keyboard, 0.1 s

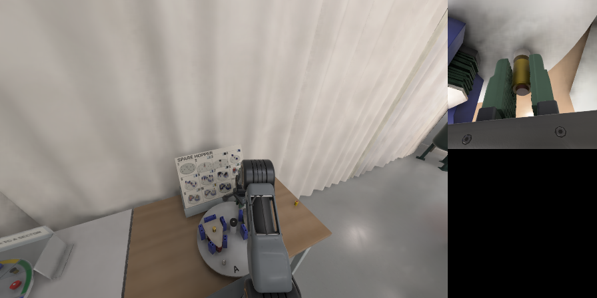R 99 765 581, 0 100 0, -52 0 85, 17. Base. Camera 1643, 0 54 84, 100 0 0

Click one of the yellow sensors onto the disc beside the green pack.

> f2 x9
